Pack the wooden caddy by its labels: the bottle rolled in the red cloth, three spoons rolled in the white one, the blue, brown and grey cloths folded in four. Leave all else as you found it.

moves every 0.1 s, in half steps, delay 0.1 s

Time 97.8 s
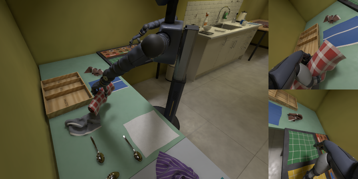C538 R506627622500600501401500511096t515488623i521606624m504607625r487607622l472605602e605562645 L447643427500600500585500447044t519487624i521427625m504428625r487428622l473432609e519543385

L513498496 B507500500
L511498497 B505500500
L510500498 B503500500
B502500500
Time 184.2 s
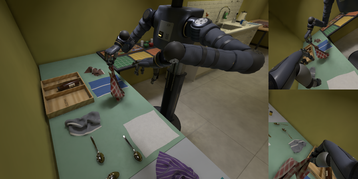C538 R462603459483596480435474429000t513542625i520551626m503551626r488547622l472549609e484607553 L518585392489599513562517423096t515494624i521413626m505351605r487412622l473411609e613552370

hold
R501492498499500502500 L502510505503496504500t500494500i500501500m499508508r500501500
R502482496496500503500 L502520510505492507500i500504500m499553520r500505500l500504500
R505474494493498505500 L503532515508488511500m499553518
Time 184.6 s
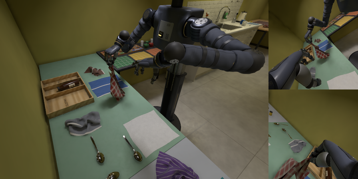C538 R462602458482596480435473429000t513542625i520551626m503551626r488547622l472549609e483607553 L518586393487598514563519425092t515491624i521413626m504356611r487413622l473411609e615552371

R505468491492498507500 L503540520509486514500i500504500r500504500l500504500
R505464491492498507500 L504544522510484516500m500512500
R505464491492498507500 L503544520511482517500m500512500
R505466491492496507500 L503546520511482517500m500512500
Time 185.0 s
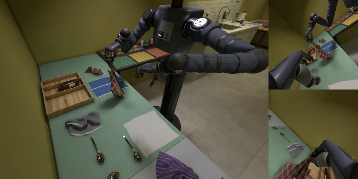C538 R463594456477593473438464430000t513542625i520551626m503551626r488547622l472549609e482606550 L518596398473594520569533435060t515488624i520418626m504408625r487417622l473416609e624552373

R505466491492496507500 L502546522510482516500t500497500i500501500m500499500
R505464491492498507500 L503544524510484514500t501488499i500507500m500498500
R505466491493498505500 L504544522512484515500t500499500i500501500m500502500
R505466491493498505500 L502544522511482517500t501493499i500504499m500508499
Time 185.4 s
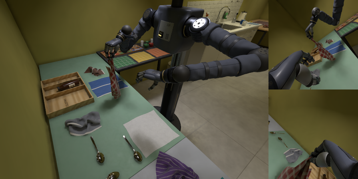C538 R464587454474591467442458431000t513542625i520551626m503551626r488547622l472549609e481605547 L518605403461589523572545446051t515482624i520421626m504411625r487417622l473416609e629553376

R505466491492498507500 L502544522510482516500t500507500i501496500m500506500
R504474493495498506500 L502536517508486511500
R503480495495498504500 L502528514505492507500
R502482496495498504500 L499522515504494509500i500499500
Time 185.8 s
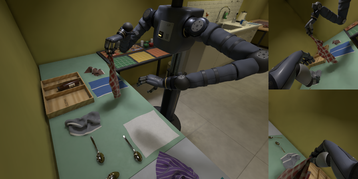C538 R465580452470588463445452432000t513542625i520551626m503551626r488547622l472549609e479604545 L518613407450583524572555459054t515487624i521418626m504418625r487417622l473416609e631557377

R502482496495498504500 L500524513504492509500
R503476495495498504500 L503534515508488511500
R505468491493498505500 L506542519509484514500
R505468491493498505500 L506542519509482514500e536592564
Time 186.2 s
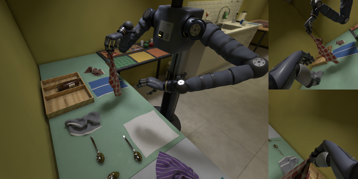C538 R465575451468585459447448433000t513542625i520551626m503551626r488547622l472549609e478603542 L518619410442578524570563467055t515488624i521418626m504418625r487417622l473416609e636571384

R504474493493500505500 L502536517508486511500e529584565
R502480496495500504500 L502528514507490508500e520562553
R501486498496498503500 L502518510505492507500
L500510504
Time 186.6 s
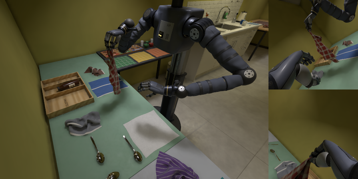C538 R466570449465582455450443435000t513542625i520551626m503551626r488547622l472549609e477602540 L518626413433571522568570478055t515488624i521418626m504418625r487417622l473416609e641585396

hold
R500500500
hold
hold
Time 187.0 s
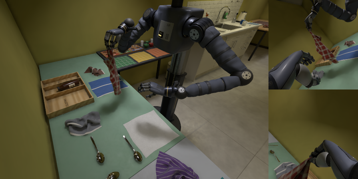C538 R466569449465582454450443435000t513542625i520551626m503551626r488547622l472549609e477602540 L518627413432571521567571479055t515488624i521418626m504418625r487417622l473416609e641586397

hold
hold
hold
hold
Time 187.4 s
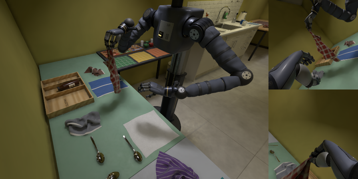C538 R466569449465582454450443435000t513542625i520551626m503551626r488547622l472549609e477602540 L518627413433571521567571479055t515488624i521418626m504418625r487417622l473416609e641586397

hold
hold
hold
hold
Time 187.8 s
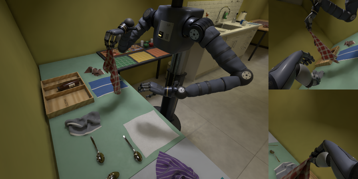C538 R466569449465582454450443435000t513542625i520551626m503551626r488547622l472549609e477602540 L518627413433571521567571479055t515488624i521418626m504418625r487417622l473416609e641586397

hold
hold
hold
hold
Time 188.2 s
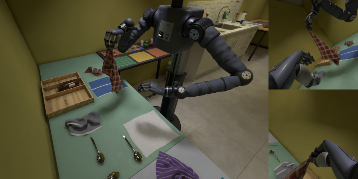C538 R466569449465582454450443435000t513542625i520551626m503551626r488547622l472549609e477602540 L518627413433571521567571479055t515488624i521418626m504418625r487417622l473416609e641586397

hold
hold
hold
hold
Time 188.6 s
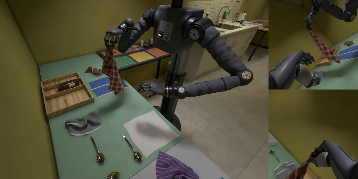C538 R466569449465582454450443435000t513542625i520551626m503551626r488547622l472549609e477602540 L518627413433571521567571479055t515488624i521418626m504418625r487417622l473416609e641586397

hold
hold
hold
hold
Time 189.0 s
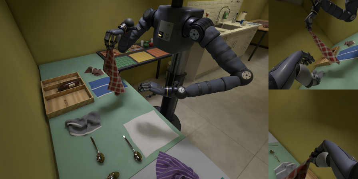C538 R466569449465582454450443435000t513542625i520551626m503551626r488547622l472549609e477602540 L518627413433571521567571479055t515488624i521418626m504418625r487417622l473416609e641586397

hold
hold
hold
hold
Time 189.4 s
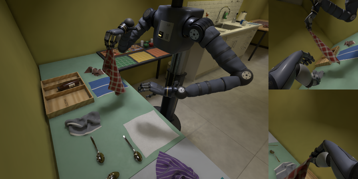C538 R466569449465582454450443435000t513542625i520551626m503551626r488547622l472549609e477602540 L518627413433571521567571479055t515488624i521418626m504418625r487417622l473416609e641586397

hold
hold
hold
hold
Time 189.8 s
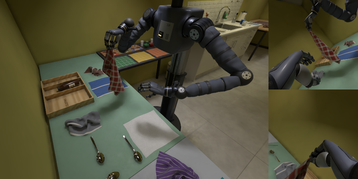C538 R466569449465582454450443435000t513542625i520551626m503551626r488547622l472549609e477602540 L518627413433571521567571479055t515488624i521418626m504418625r487417622l473416609e641586397

hold
hold
hold
hold
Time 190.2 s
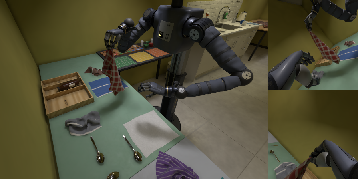C538 R466569449465582454450443435000t513542625i520551626m503551626r488547622l472549609e477602540 L518627413433571521567571479055t515488624i521418626m504418625r487417622l473416609e641586397

hold
hold
hold
hold
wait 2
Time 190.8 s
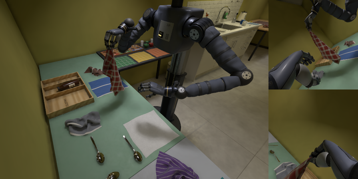C538 R466569449465582454450443435000t513542625i520551626m503551626r488547622l472549609e477602540 L518627413433571521567571479055t515488624i521418626m504418625r487417622l473416609e641586397

hold
hold
hold
hold
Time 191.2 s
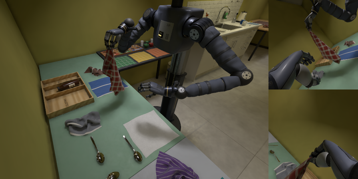C538 R466569449465582454450443435000t513542625i520551626m503551626r488547622l472549609e477602540 L518627413433571521567571479055t515488624i521418626m504418625r487417622l473416609e641586397

hold
hold
hold
hold
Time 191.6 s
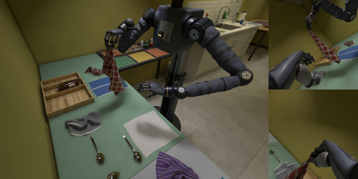C538 R466569449465582454450443435000t513542625i520551626m503551626r488547622l472549609e477602540 L518627413433571521567571479055t515488624i521418626m504418625r487417622l473416609e641586397

hold
hold
hold
hold
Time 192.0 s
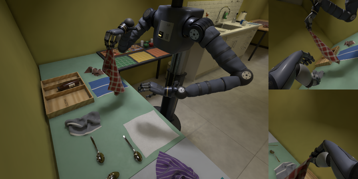C538 R466569449465582454450443435000t513542625i520551626m503551626r488547622l472549609e477602540 L518627413433571521567571479055t515488624i521418626m504418625r487417622l473416609e641586397

hold
hold
hold
hold
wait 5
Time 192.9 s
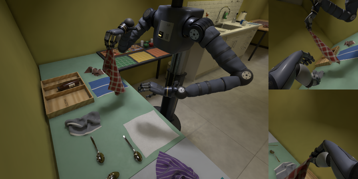C538 R466569449465582454450443435000t513542625i520551626m503551626r488547622l472549609e477602540 L518627413433571521567571479055t515488624i521418626m504418625r487417622l473416609e641586397

hold
hold
hold
hold
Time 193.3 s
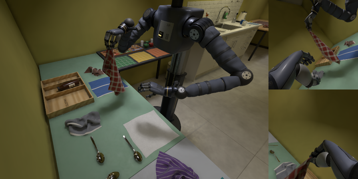C538 R466569449465582454450443435000t513542625i520551626m503551626r488547622l472549609e477602540 L518627413433571521567571479055t515488624i521418626m504418625r487417622l473416609e641586397

hold
hold
hold
hold
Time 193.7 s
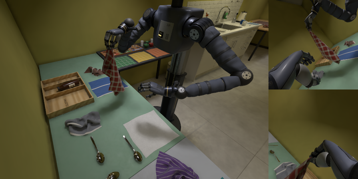C538 R466569449465582454450443435000t513542625i520551626m503551626r488547622l472549609e477602540 L518627413433571521567571479055t515488624i521418626m504418625r487417622l473416609e641586397

hold
hold
hold
hold
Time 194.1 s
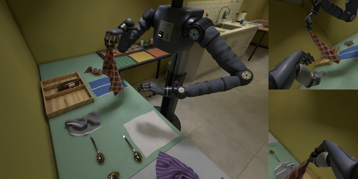C538 R466569449465582454450443435000t513542625i520551626m503551626r488547622l472549609e477602540 L518627413433571521567571479055t515488624i521418626m504418625r487417622l473416609e641586397

hold
hold
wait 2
R500498500500496500500 L500500500503500499500
R497498501500490500500 L500500500508500497500
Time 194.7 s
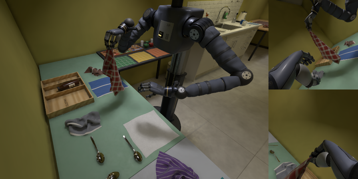C538 R466569449466582454452443434000t513542625i520551626m503551626r488547622l472549609e477602541 L518627413433571522568571480055t515488624i521418626m504418625r487417622l473416609e641586397

R496500503500484500500e488490532 L500500500513498498500e500506504
R495500504500480500500 L498500499515498497500
R495500506499478502500 L497502501516498495500e497508505
R494500503500476500500 L496502500516496495500
